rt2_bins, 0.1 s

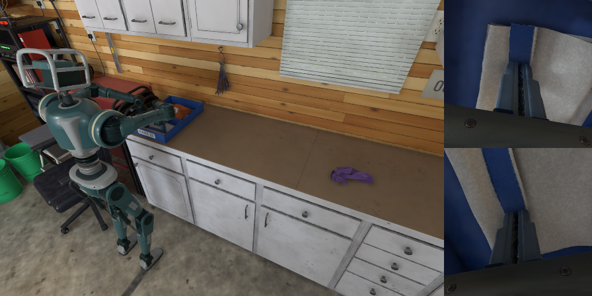R 511 -56 22, 0 0 -100, 100 3 0, 4. L 501 99 23, 1 -2 -100, 100 5 0, 3. Base. Camera -478 -1169 984, 66 42 -63, 50 -86 -5

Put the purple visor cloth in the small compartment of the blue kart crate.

0 126 128 129 128 128 128 239 126 128 130 128 128 128 240 128 128 128
